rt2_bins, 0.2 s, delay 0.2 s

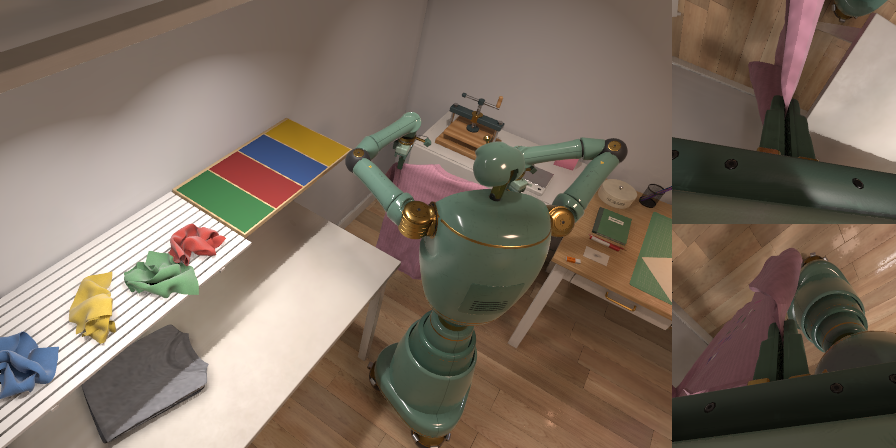R 306 -184 1104, 1 0 -100, -86 -50 0, 3. L 505 194 1108, -1 1 -100, -88 47 1, 3. Base. Camera -1032 667 2302, 70 -11 -70, -7 -99 8

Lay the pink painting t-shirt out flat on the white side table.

0 128 128 122 128 128 128 248 127 128 122 128 128 128 255 128 128 128
